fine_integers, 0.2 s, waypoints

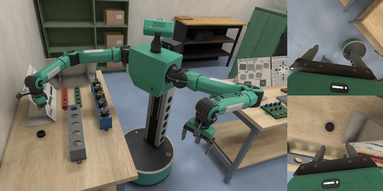R 740 -314 162, -1 1 -100, -10 -100 -1, 68. L 437 548 306, 0 0 -100, 0 -100 0, 110. Base. Camera 1088 713 960, -66 -50 -56, -64 76 9
73952,-31432,16208,-31320,1536,153,6843,43702,54838,30552,31409,12,-26,11000,0,0,0

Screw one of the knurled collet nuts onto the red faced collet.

77065,-29967,12236,-31380,1775,79,6843,43704,54835,30564,31411,13,-10,11000,3,1,0
